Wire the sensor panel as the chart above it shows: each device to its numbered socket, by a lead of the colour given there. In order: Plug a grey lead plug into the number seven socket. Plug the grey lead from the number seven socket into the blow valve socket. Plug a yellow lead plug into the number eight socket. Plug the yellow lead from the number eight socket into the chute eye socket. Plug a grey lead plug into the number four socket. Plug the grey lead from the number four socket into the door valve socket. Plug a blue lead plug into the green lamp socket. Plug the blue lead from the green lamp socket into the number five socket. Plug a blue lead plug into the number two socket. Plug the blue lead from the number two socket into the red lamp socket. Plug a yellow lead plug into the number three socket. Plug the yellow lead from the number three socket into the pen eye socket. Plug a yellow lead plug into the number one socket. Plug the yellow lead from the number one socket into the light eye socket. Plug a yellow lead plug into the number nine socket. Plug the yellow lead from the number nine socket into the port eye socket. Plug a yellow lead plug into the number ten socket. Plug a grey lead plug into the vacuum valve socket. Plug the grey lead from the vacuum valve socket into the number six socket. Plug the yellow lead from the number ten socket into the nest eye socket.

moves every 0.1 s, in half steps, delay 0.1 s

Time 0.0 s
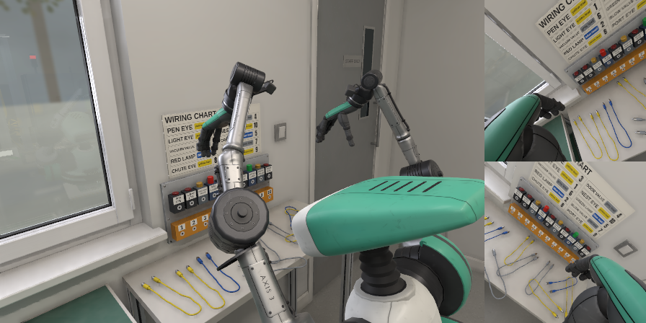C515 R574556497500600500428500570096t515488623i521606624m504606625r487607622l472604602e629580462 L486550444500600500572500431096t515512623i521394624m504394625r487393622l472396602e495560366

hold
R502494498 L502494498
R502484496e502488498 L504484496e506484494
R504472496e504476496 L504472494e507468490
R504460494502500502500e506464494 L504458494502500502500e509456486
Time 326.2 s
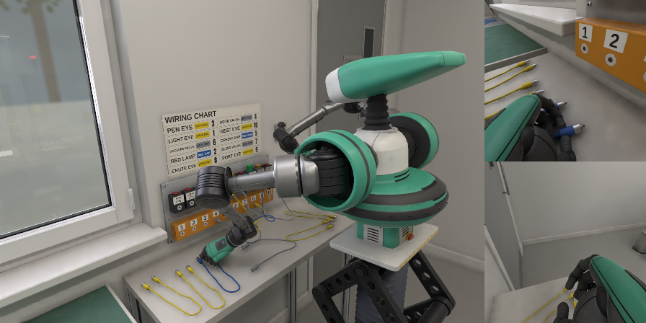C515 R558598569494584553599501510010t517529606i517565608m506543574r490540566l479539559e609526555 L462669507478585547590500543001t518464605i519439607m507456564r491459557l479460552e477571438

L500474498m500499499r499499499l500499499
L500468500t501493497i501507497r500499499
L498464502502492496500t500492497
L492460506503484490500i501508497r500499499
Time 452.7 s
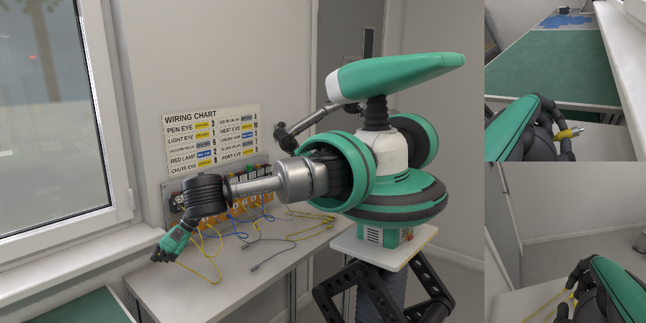C515 R558598569494584553599501510010t517529606i517565608m506543574r490540566l479539559e609526555 L424642469453585524538495592002t517466606i519443608m507455563r490457556l478458551e475565409

L517464513502512498500
L517464511502512498500
L517462511500512500500
L517460511500510500500
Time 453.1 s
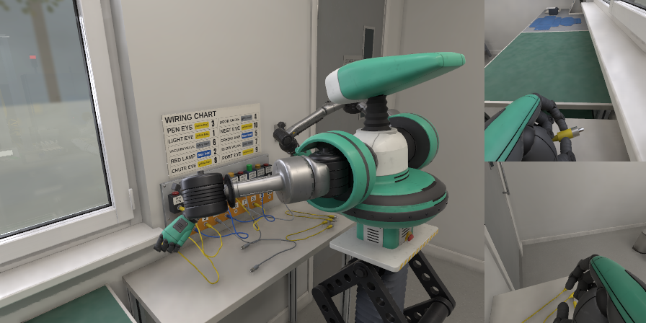C515 R558598569494584553599501510010t517529606i517565608m506543574r490540566l479539559e609526555 L428634472456585529546494588002t517466606i519443608m507455563r490457556l478458551e476563404

L517458513500510500500
L515458513502512500500
L515460513502512498500
L515462513500510498500
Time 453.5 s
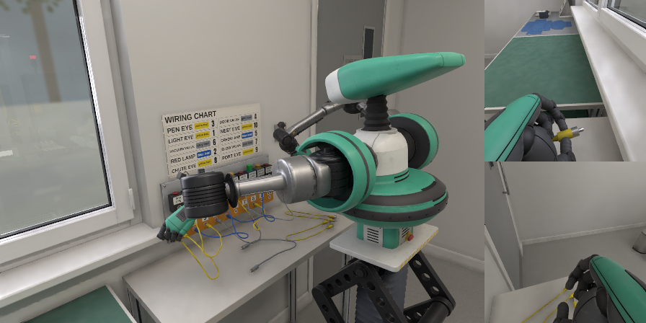C515 R558598569494584553599501510010t517529606i517565608m506543574r490540566l479539559e609526555 L432625475459585533554493584002t517466606i519443608m507455563r490457556l478458551e477561401

L517464515500510500500
L519466517502510500500
L517468515502510500500
L517472515500512498500
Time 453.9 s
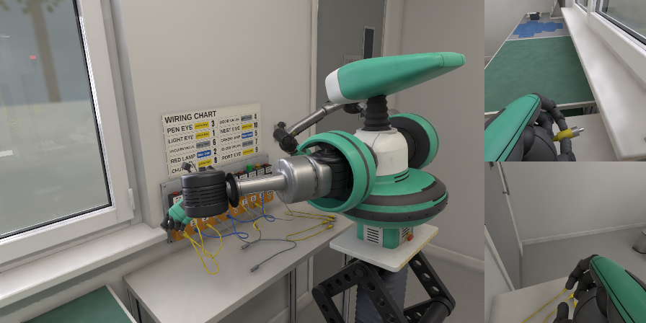C515 R558598569494584553599501510010t517529606i517565608m506543574r490540566l479539559e609526555 L436618478462585537560492580002t517466606i519443608m507455563r490457556l478458551e477559399

L517474517500512498500
L519480517500512500500
L521486519502510500500e498488504
L523490521502508500500e497490510
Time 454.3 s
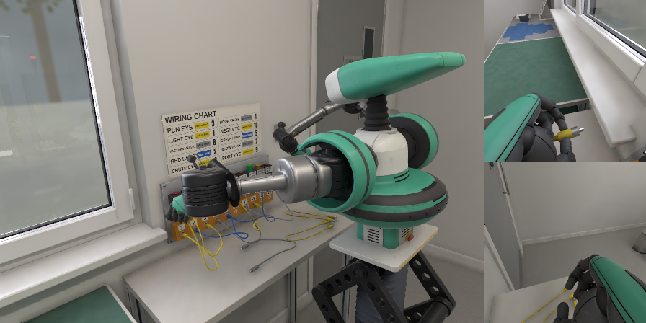C515 R558598569494584553599501510010t517529606i517565608m506543574r490540566l479539559e609526555 L440613482466585540567492574002t517466606i520443608m507455563r490457556l478458551e477558399

L523492525500508500500
L524494527
L526496530500504498500
L528496534500504498500
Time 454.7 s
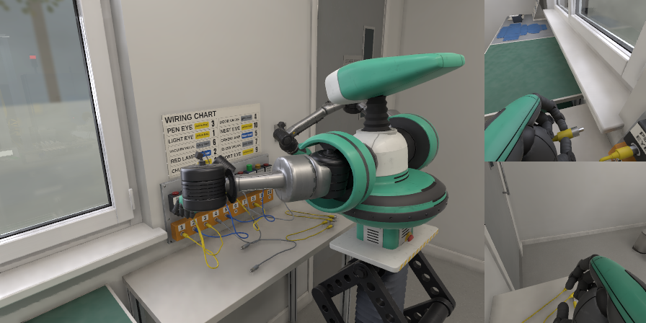C515 R558598569494584553599501510010t517529606i517565608m506543574r490540566l479539559e609526555 L445612487468585542570491571002t517466606i520443608m507455563r490457556l478458551e476557402

L528496534500504500500
L528496534
L528496534500504500500
L524498533
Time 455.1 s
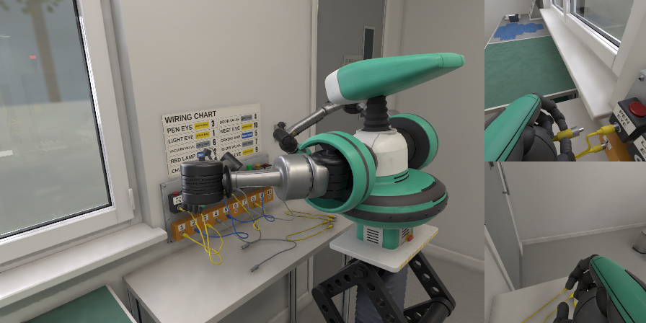C515 R558598569494584553599501510010t517529606i517565608m506543574r490540566l479539559e609526555 L451611495469585543572491569002t517466606i520443608m507455563r490457556l478458551e475556409

L520498531500504500500
L517500527500504500500
L513504527500506498500
L508510529498508498500
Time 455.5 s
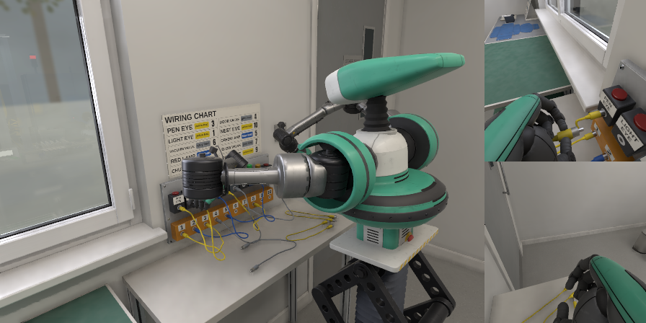C515 R558598569494584553599501510010t517529606i517565608m506543574r490540566l479539559e609526555 L455611501470585544574491567002t517466606i520443608m507455563r490457556l478458551e474556415

L500518530498508498500
L494524532498508496500
L488526529498508496500
L487520525498508498500
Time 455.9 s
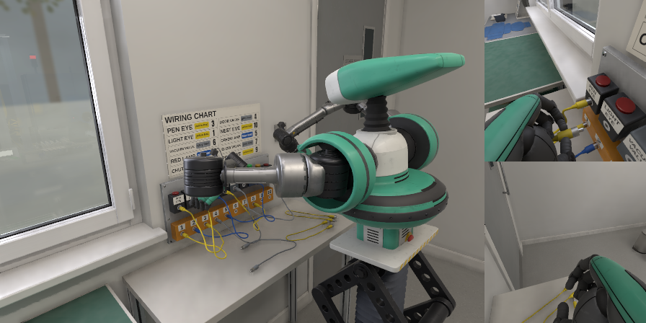C515 R558598569494584553599501510010t517529606i517565608m506543574r490540566l479539559e609526555 L455615508475586544577490563002t517466606i520443608m507455563r490457556l478458551e474557421

L487516519498506498500
L487510515
L489506513
L491502512
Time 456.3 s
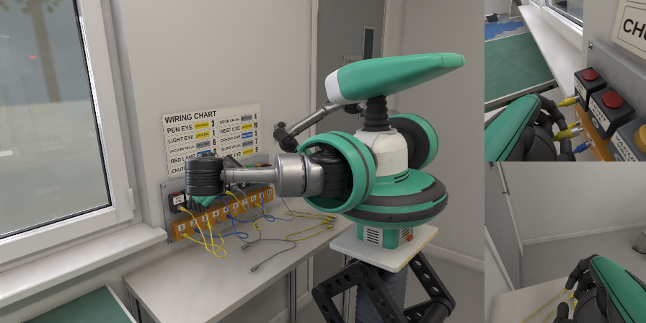C515 R558598569494584553599501510010t517529606i517565608m506543574r490540566l479539559e609526555 L452619512478587544579490560002t517466606i520443608m507455563r490457556l478458551e474558424

L496502508
L498500502
hold
hold
hold
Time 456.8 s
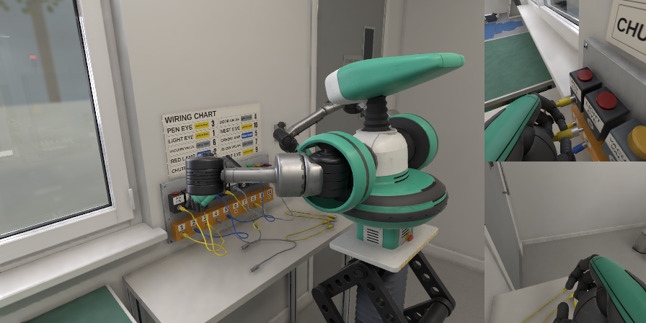C515 R558598569494584553599501510010t517529606i517565608m506543574r490540566l479539559e609526555 L451619514478587544579490560002t517466606i520443608m507455563r490457556l478458551e474558426

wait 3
L500498502498498500500
L498500502498496500500
L498500502498496498500
L498500502498496498500
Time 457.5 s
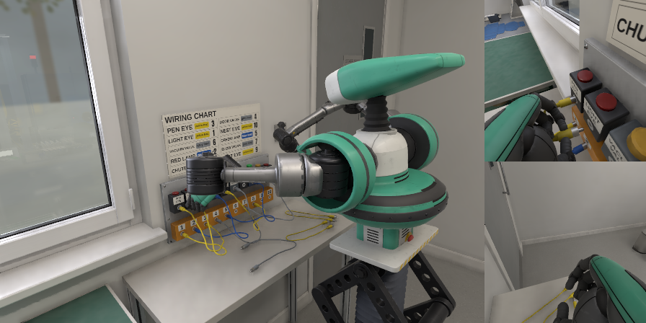C515 R558598569494584553599501510010t517529606i517565608m506543574r490540566l479539559e609526555 L451619514477588542578490562002t517466606i520443608m507455563r490457556l478458551e474558427

L500500502498496498500
L500500502498496498500
L498500502498496500500
L498500502498496500500
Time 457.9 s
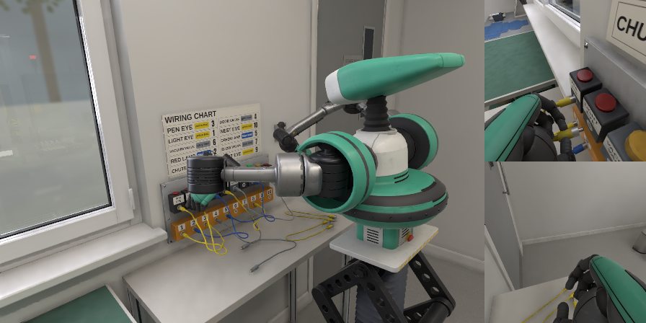C515 R558598569494584553599501510010t517529606i517565608m506543574r490540566l479539559e609526555 L450619514477589541576490564002t517466606i520443608m507455563r490457556l478458551e474558429

L498500504498494498500
L498500504498494498500
L498500504498496498500
L498500504498496498500
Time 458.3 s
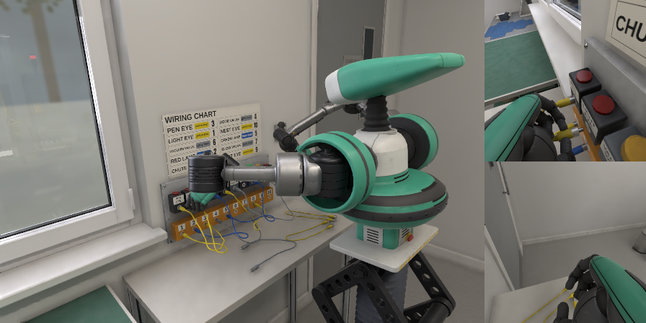C515 R558598569494584553599501510010t517529606i517565608m506543574r490540566l479539559e609526555 L450620515477589538573490567002t517466606i520443608m507455563r490457556l478458551e474558431

hold
L498500502500498500500
L496498504
L496498504
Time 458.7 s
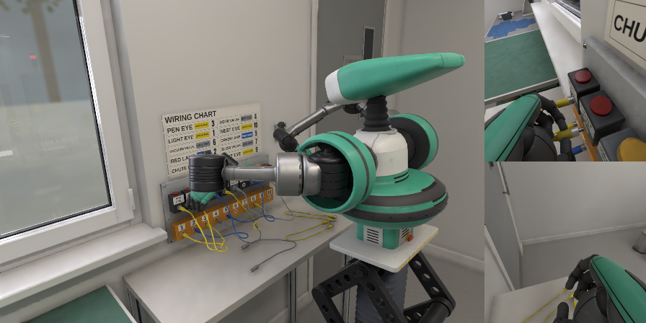C515 R558598569494584553599501510010t517529606i517565608m506543574r490540566l479539559e609526555 L449620516477590537572490569002t517466606i520443608m507455563r490457556l478458551e475558433

L496498504
L498500504
L498500504
hold
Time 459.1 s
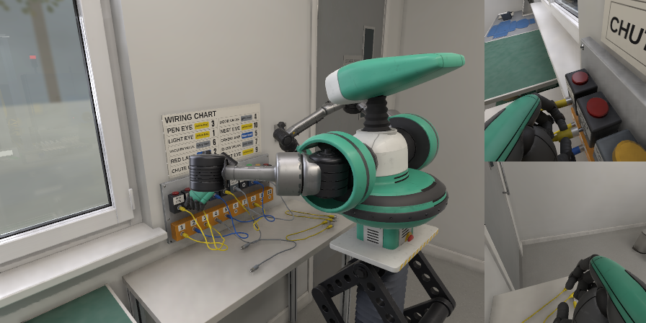C515 R558598569494584553599501510010t517529606i517565608m506543574r490540566l479539559e609526555 L448619516477590537572490569002t517466606i520443608m507455563r490457556l478458551e475558433

L498500504
hold
L500500500
hold
hold
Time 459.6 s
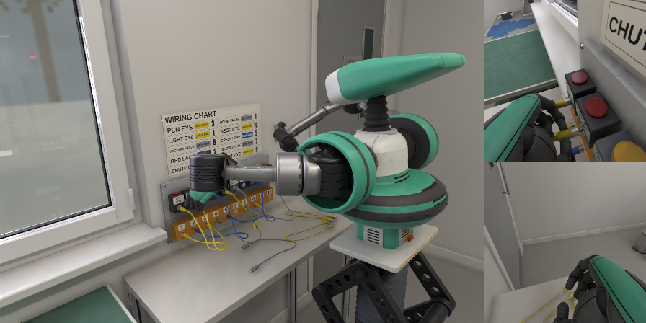C515 R558598569494584553599501510010t517529606i517565608m506543574r490540566l479539559e609526555 L448620517476590538572490569002t517466606i520443608m507455563r490457556l478458551e475559434

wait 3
L500500502
L500498504
L498498504
L498498504
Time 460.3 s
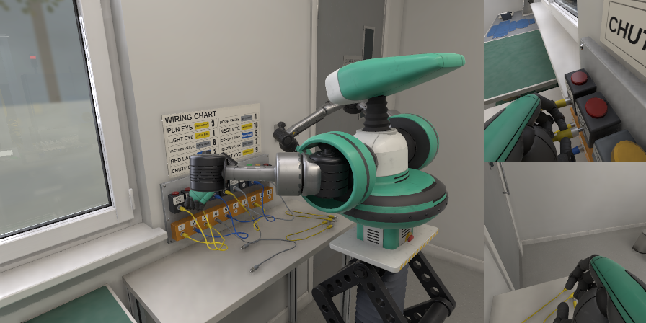C515 R558598569494584553599501510010t517529606i517565608m506543574r490540566l479539559e609526555 L448620517476590537572490569002t517466606i519443608m507455563r490457556l478458551e475559434

L498498506
L496498506
hold
L498498504
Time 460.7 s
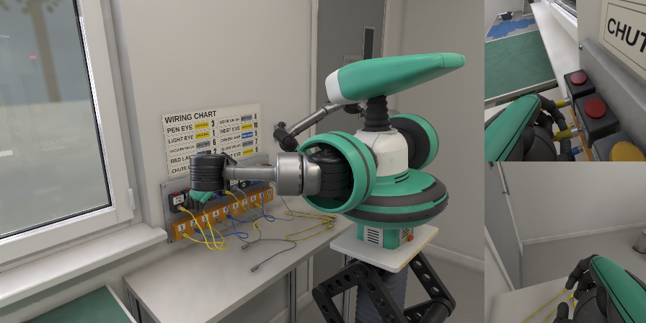C515 R558598569494584553599501510010t517529606i517565608m506543574r490540566l479539559e609526555 L448619517476590537572490569002t516466606i519443608m507455563r490457556l478458551e475558434

hold
hold
Lt502489494i501511493l500500501
L498498506t503482490i503517489m500501501r500500501
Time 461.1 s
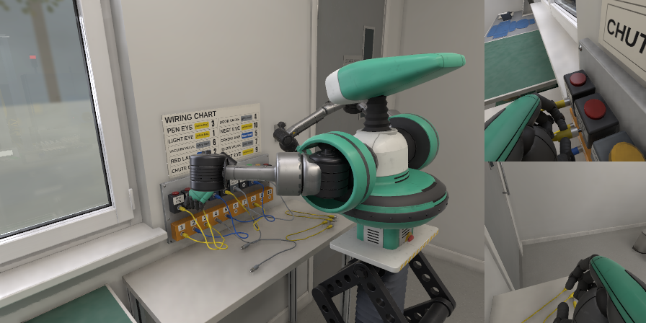C515 R558598569494584553599501510010t517529606i517565608m506543574r490540566l479539559e609526555 L448619517476590537572490569002t516466606i519443608m507455563r490457556l478458551e475558434

Lt504479487i504520486
L496500506t505478487i505521485
L496500508m500499499r500500499
L494498508
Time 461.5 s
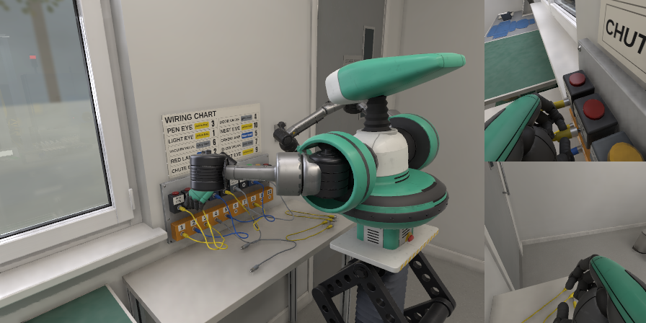C515 R558598569494584553599501510010t517529606i517565608m506543574r490540566l479539559e609526555 L448619517476590537572490569001t516465606i518443608m507456564r490457557l478458551e475558434

L494498508
L493500510
L493500510
L491500510
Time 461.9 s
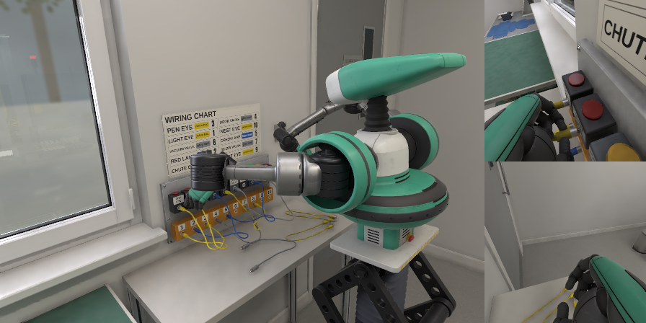C515 R559598569494584553599501510010t517529606i517565608m506543574r490540566l479539559e609526555 L447619518476590537572490569001t515465606i518443608m507454562r490457556l478458551e475559435

hold
L491500512
hold
L493500510
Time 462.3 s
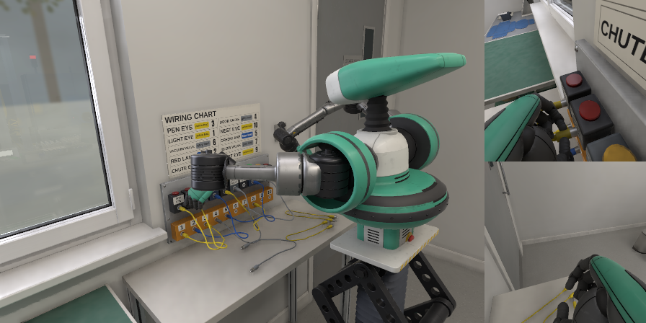C515 R558598569494584553599501510010t517529606i517565608m506543574r490540566l479539559e609526555 L447619518476590537572490569001t515465606i518443608m507454562r490457556l478458551e475559435

L493498512
hold
L491498510500500500500
hold
hold
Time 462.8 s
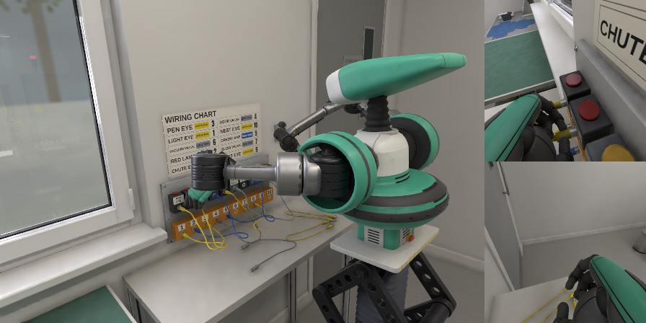C515 R559598569494584553599501510010t517529606i517565608m506543574r490540566l479539559e609526555 L447619518476590537572490569001t515465606i518443608m507454562r490457556l478458551e475559436

hold
L494498508
hold
L496498506
hold
L496498504
L498498502
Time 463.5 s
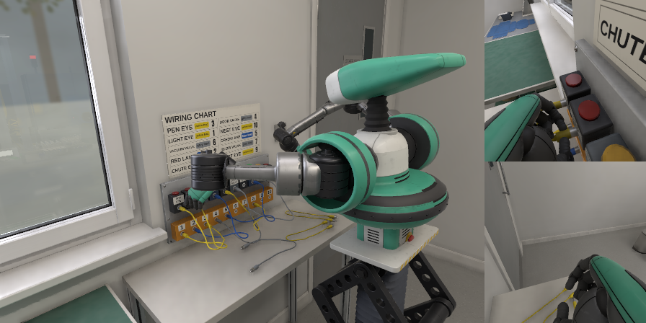C515 R558598569494584553599501510010t517529606i517565608m506543574r490540566l479539559e609526555 L447619518476590537572490569001t515465606i518443608m507454562r490457556l478458551e475559436

hold
L500498500
hold
L502498498
hold
L504500496
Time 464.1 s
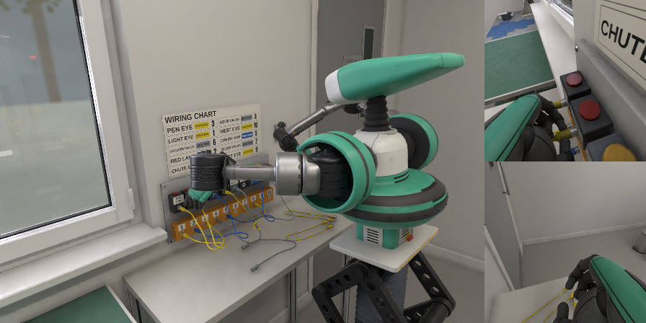C515 R558598569494584553599501510010t517529606i517565608m506543574r490540566l479539559e609526555 L447619518476590537572490569001t516465606i518443608m507454562r490457556l478458551e475559435

Lt505480488i505520486l500500499
L504498496t504484490i504517489
Lt503481488i504519487
Lt504479486i505521485
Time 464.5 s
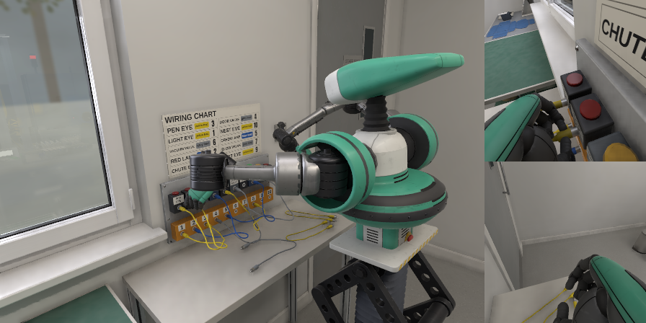C515 R558598569494584553599501510010t517529606i517565608m506543574r490540566l479539559e609526555 L447619518476590537572490569001t517465606i518443608m507454562r490457556l478458551e475559435

Lt503478486
Li505521484
L502498498
Ll501500500
hold
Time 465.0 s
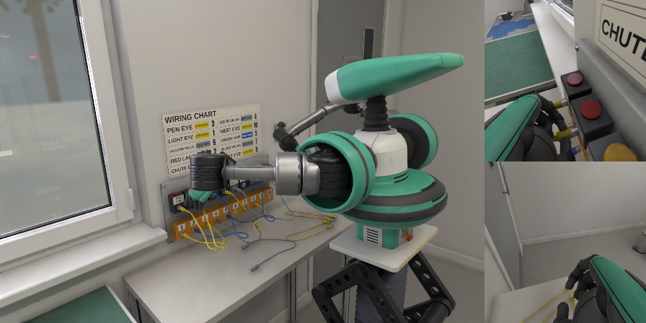C515 R558598569494584553599501510010t517529606i517565608m506543574r490540566l479539559e609526555 L447619518476590537572490569001t517465606i518443608m507454562r490457556l478458551e475559435

hold
Lt502486492i503514491
Lt500498499i500503499
Lt500501500i500499500l499500500
Lt500502500
Lt500502500i500498500
Lt500503500i500498499l501500500
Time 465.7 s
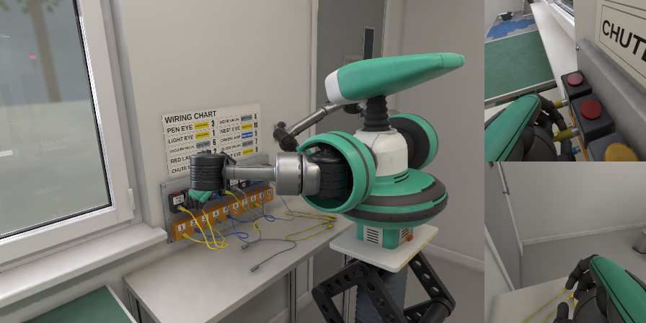C515 R558598569494584553599501510010t517529606i517565608m506543574r490540566l479539559e609526555 L447619518476590537572490569004t517467607i518441609m507454562r490457556l477458551e475558435

Lt500506501i499493499m500501503r500502502l501500501
Lt500504500m500501506r500501504l501502505
Lt501501500i500496500r500503505l501502504
Lt501499499m500500506r500501506l501502506
